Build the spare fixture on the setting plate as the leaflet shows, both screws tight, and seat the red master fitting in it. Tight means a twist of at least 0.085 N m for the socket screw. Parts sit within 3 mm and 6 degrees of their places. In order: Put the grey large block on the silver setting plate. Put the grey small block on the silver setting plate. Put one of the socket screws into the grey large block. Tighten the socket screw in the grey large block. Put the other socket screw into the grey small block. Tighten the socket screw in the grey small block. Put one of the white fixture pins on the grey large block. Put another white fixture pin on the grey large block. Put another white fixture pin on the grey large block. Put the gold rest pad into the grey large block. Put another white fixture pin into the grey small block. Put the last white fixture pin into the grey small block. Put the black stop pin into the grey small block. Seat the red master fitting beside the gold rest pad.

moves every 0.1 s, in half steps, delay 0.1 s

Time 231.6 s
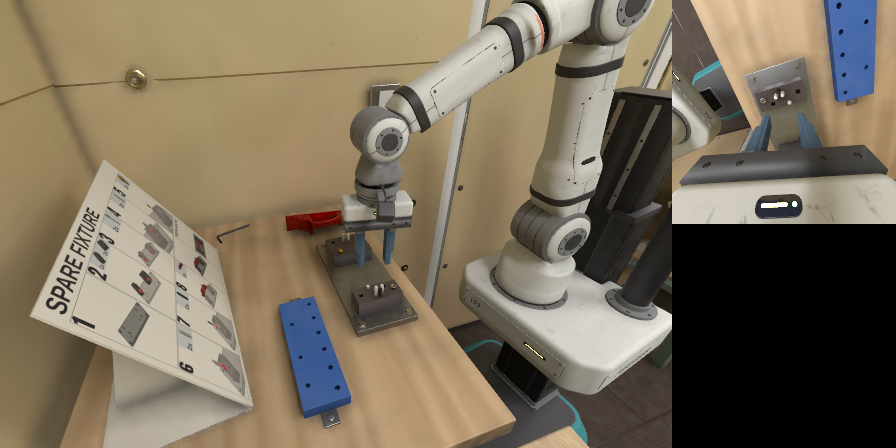C532 R513596372500600499400500498046e595498394

R461506618502568500500
R459506619502568500500
R459504617502568500500
R459506617502566500500
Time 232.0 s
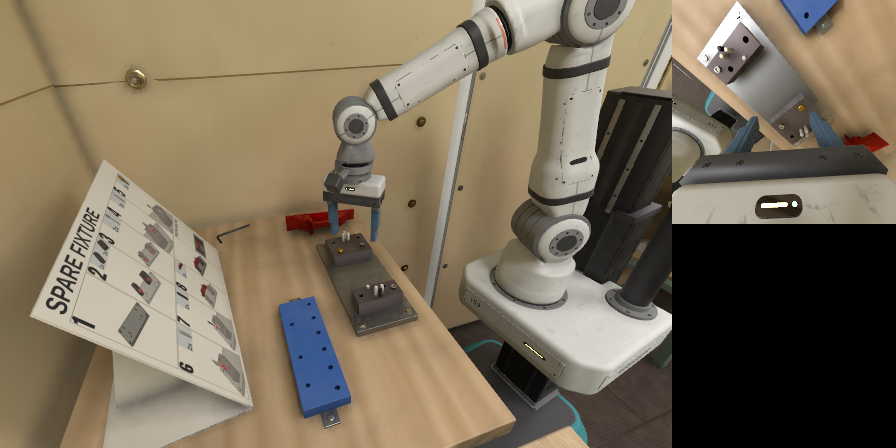C532 R506596393500600499408500538075e590499397

R459504619502566500500
R459504619502566500500
R460504614502566500500
R464508602502560500500
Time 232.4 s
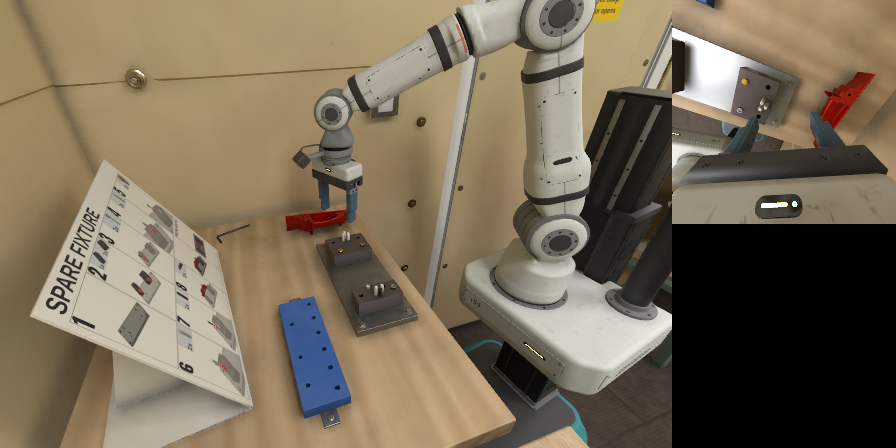C532 R497597416500600499434501575075e582501403

R469510588502550500500
R478514563502536500500
R486522537502522502500
R495524516502510502500
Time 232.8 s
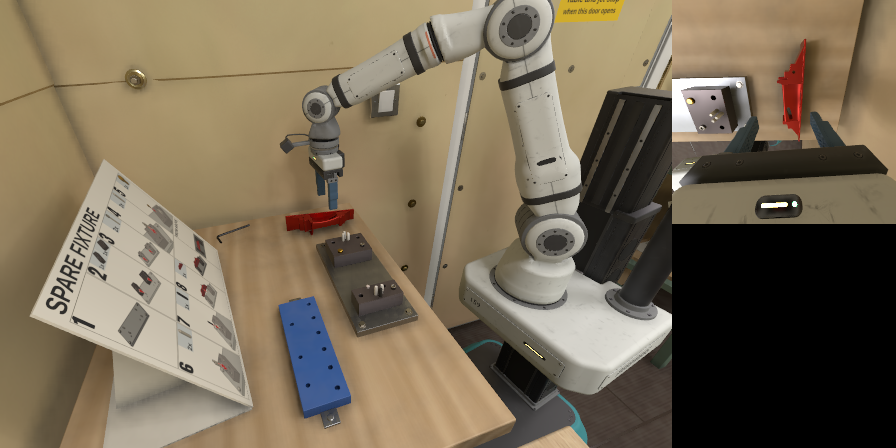C532 R491599434501600500465501593075e573505409

R498520506
R498510502500500500500
R500504500
hold
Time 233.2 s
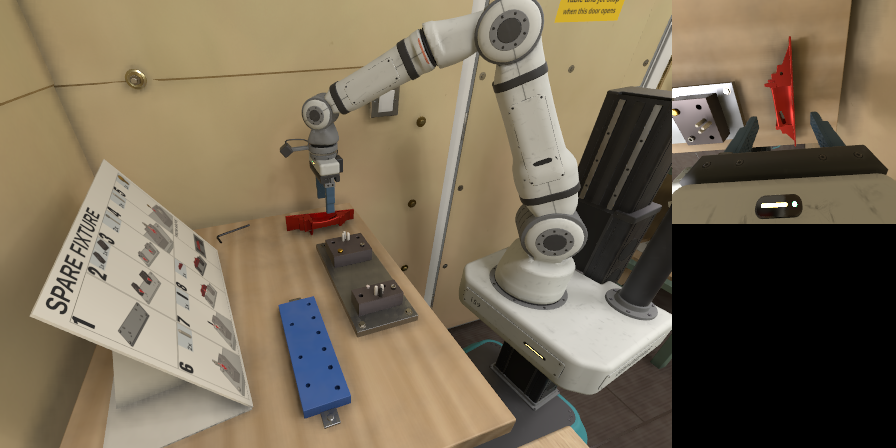C532 R490603437500600500469500595075e571506411

hold
hold
R500512500
R500524500
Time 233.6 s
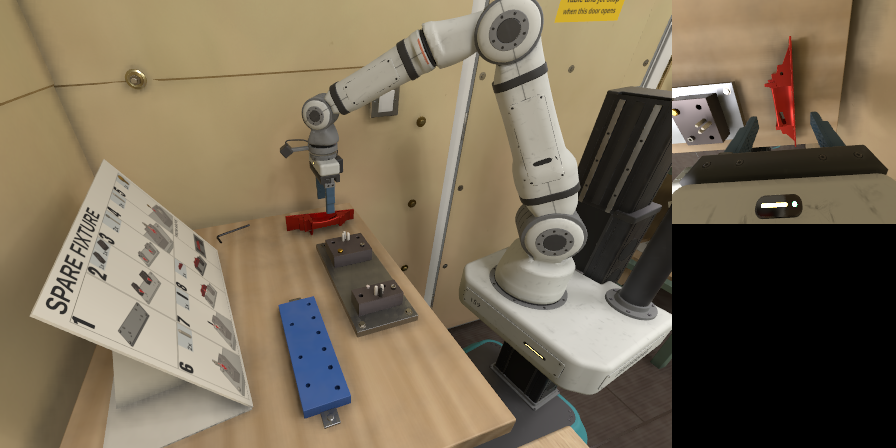C532 R490603436500600500469500595075e571506411

R498540500500502500500
R498546500
R500544500
R500536500
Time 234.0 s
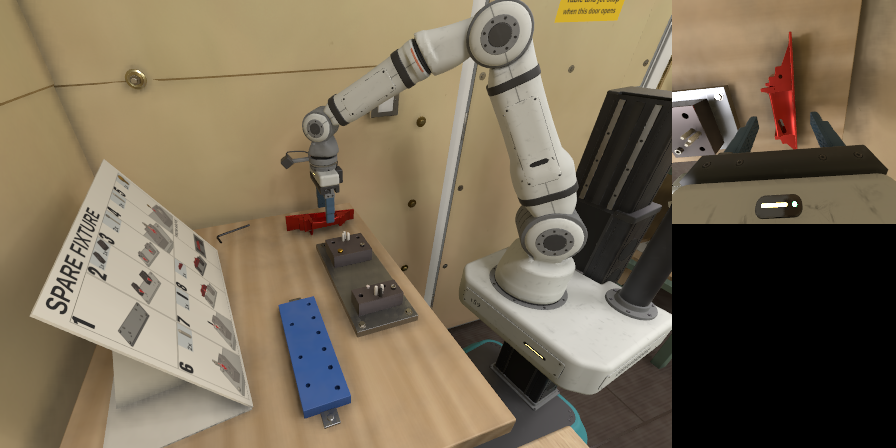C532 R490611436500600500470500595075e569507411

R500524500
R500514500
R500506500
hold
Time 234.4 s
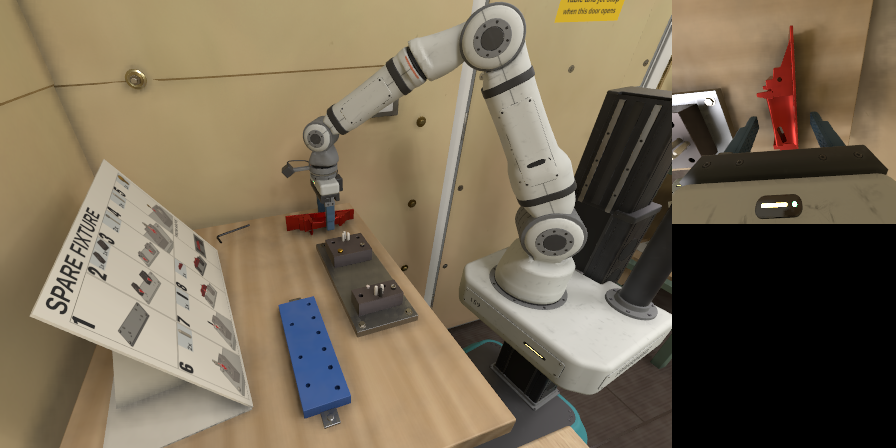C532 R490616436500600500470500595075e566508412

hold
R500500500500500500460
R500500500500500500460
R500500500500500500460
R500498500500500500460
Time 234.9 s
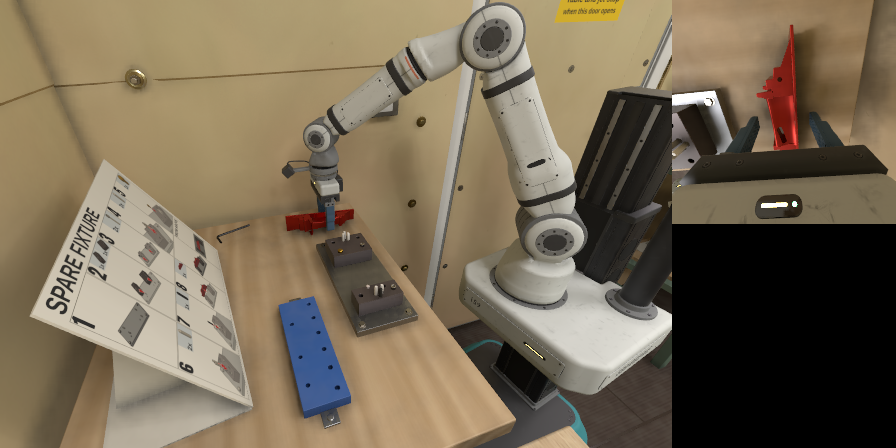C532 R490616436500600500470500595063e566508412

R500498500500500500460
hold
hold
hold
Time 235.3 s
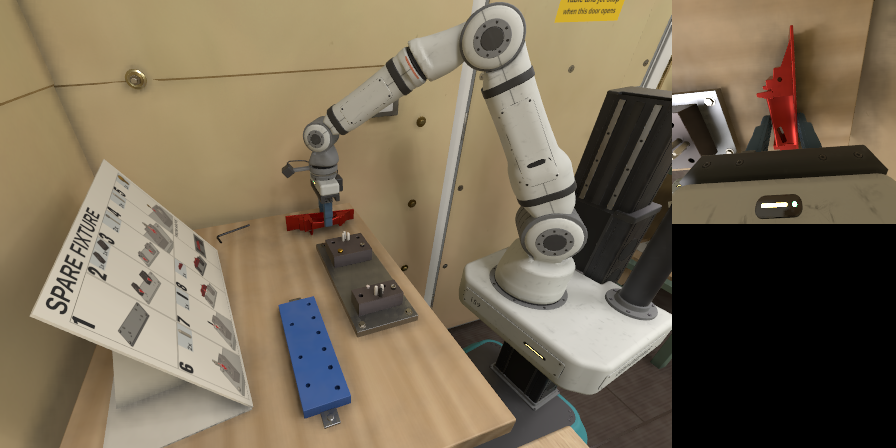C532 R490616436500600500470500595035e566508412

hold
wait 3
R502488500
R502474500
R500448496
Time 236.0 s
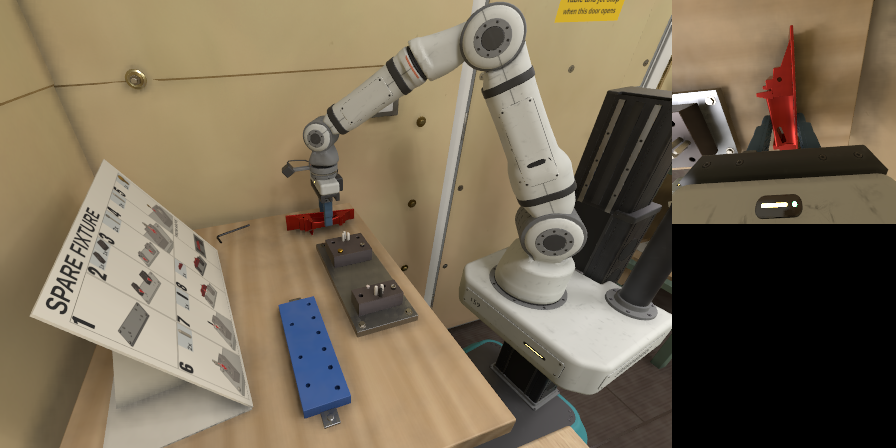C532 R490615436500600500470500595034e566508412

R501430486
R504422466500504500500
R509428443500514500500
R516448421500542500500
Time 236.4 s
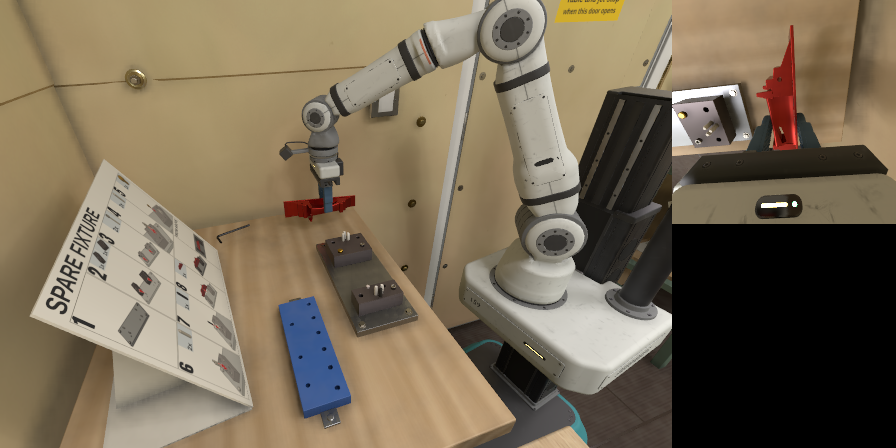C532 R491602432500600500471500596034e572505409

R526468402500570500500
R532482394500588500500
R534488392500592500500
R534492394500594500500
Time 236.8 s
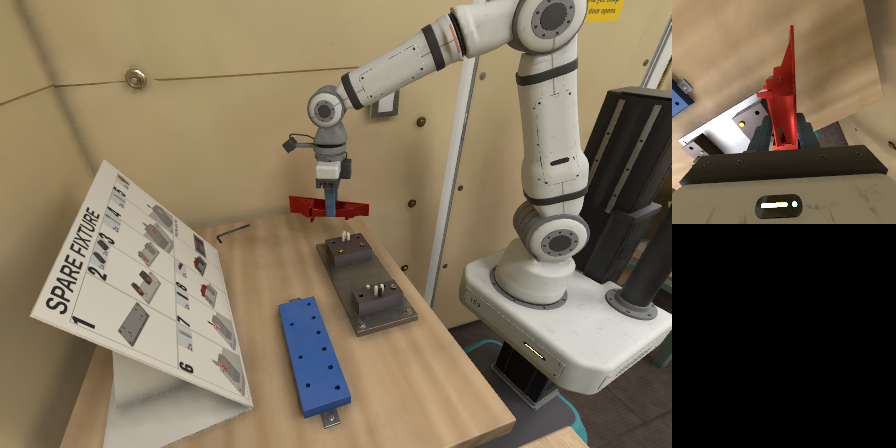C532 R496596413500600501519499598034e580501402

R532492394500594500500
R532490396498592500500
R530492400498588500500
R527496414500576500500
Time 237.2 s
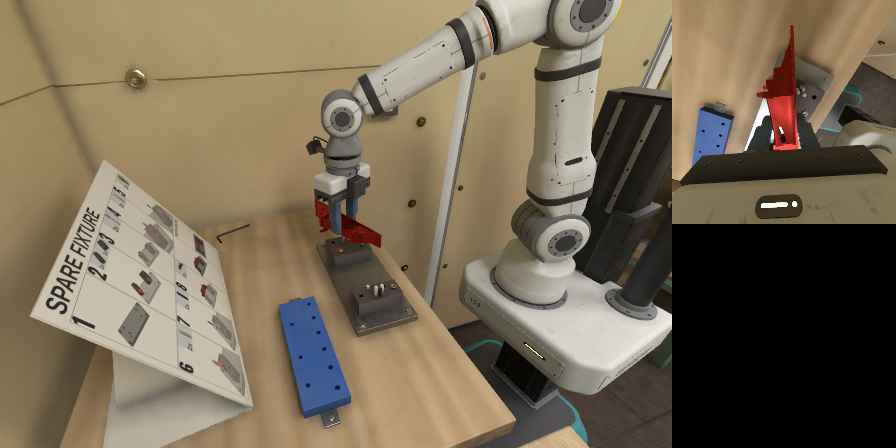C532 R502594392500600500574500567034e588499397

R520500431500562500500
R511512455500540500500
R507520476500522500500
R504522492500510500500
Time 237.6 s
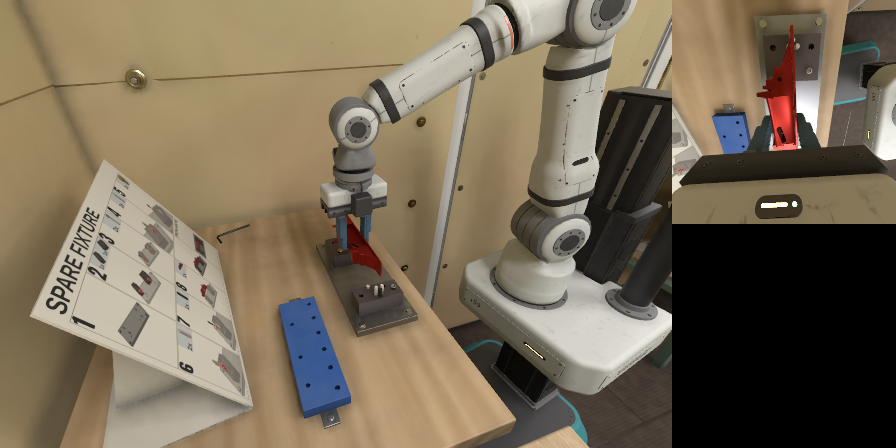C532 R506595379500600500594499535034e590499394

R502512498
hold
R500500500
hold
hold
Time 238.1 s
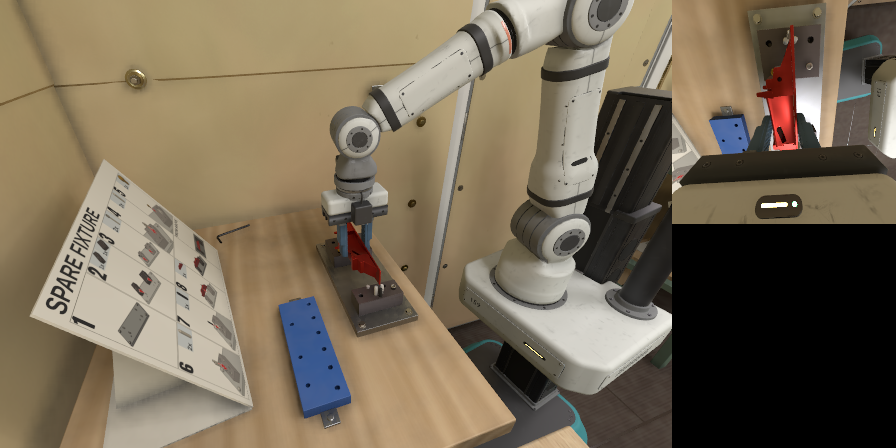C532 R507598379500600500595500532034e589499394

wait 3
R500504502
R500510502500500502500
R500518502
R500518502
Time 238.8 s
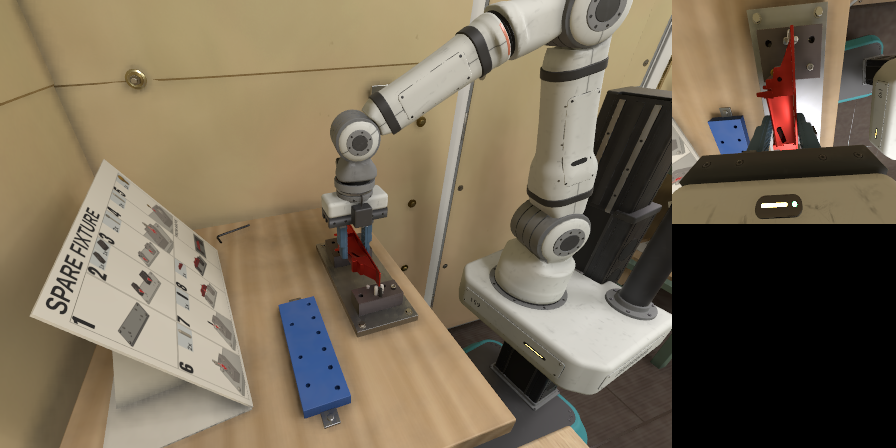C532 R507600379500600500595500532034e589499394

R500520500
R500518500
R500514500
R500508500
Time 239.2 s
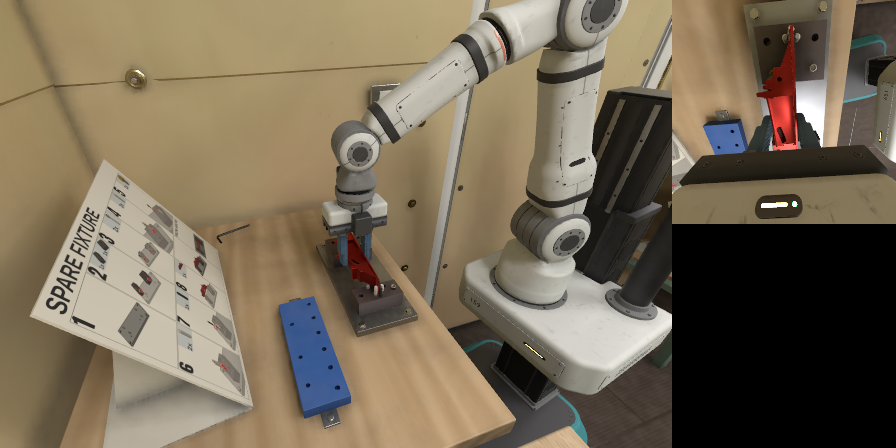C532 R506604379500600500595500532034e587499393

hold
hold
R500506500500500500514
hold
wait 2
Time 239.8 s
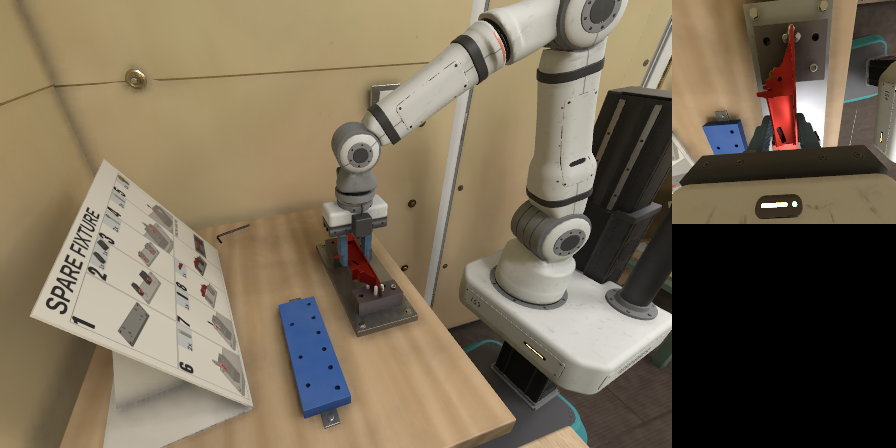C532 R507605379500600500595500532038e586500393

hold
hold
R500496500
R500488500
